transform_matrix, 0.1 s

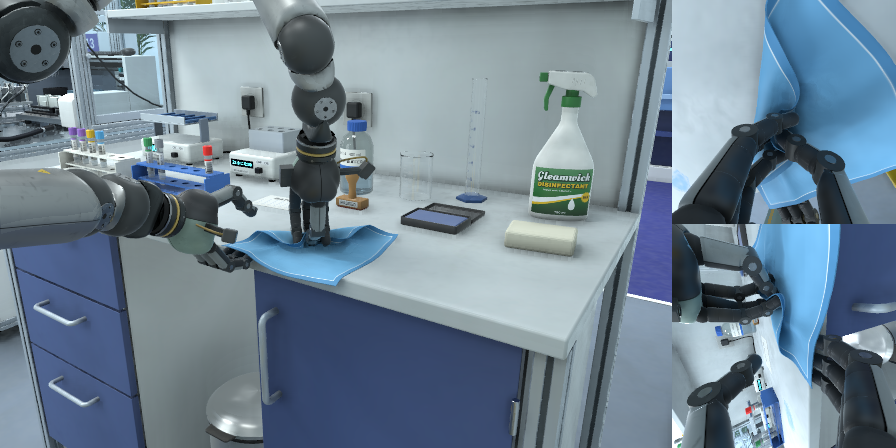R 258 446 895, 0 91 -41, 0 -41 -91, 50, tips 0 -35 145, 23 33 146, 0 33 146, -23 33 146. L 333 526 878, -20 17 -97, 73 -63 -26, 0, tips 0 0 143, 23 7 143, 0 -14 150, -23 4 144. Camera 847 -145 1176, -54 78 -31, 82 57 0
right matrix: 1.000 -0.003 -0.001 0.258 0.000 -0.409 0.913 0.446 -0.003 -0.913 -0.409 0.895; gripper: 0.050; thumb: 0.000 -0.035 0.145; index: 0.023 0.033 0.146; middle: 0.000 0.033 0.146; ring: -0.023 0.033 0.146
left matrix: 0.654 0.729 -0.202 0.333 0.757 -0.632 0.166 0.526 -0.006 -0.261 -0.965 0.878; gripper: 0.000; thumb: 0.000 0.000 0.143; index: 0.023 0.007 0.143; middle: 0.000 -0.014 0.150; ring: -0.023 0.004 0.144

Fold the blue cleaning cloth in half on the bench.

right matrix: 1.000 -0.003 -0.002 0.259 0.000 -0.409 0.913 0.446 -0.004 -0.913 -0.409 0.894; gripper: 0.047; thumb: 0.000 -0.032 0.145; index: 0.023 0.031 0.146; middle: 0.000 0.031 0.146; ring: -0.023 0.031 0.146
left matrix: 0.653 0.730 -0.200 0.332 0.757 -0.633 0.163 0.526 -0.007 -0.258 -0.966 0.875; thumb: 0.000 -0.010 0.138; index: 0.023 0.007 0.144; middle: 0.000 0.003 0.144
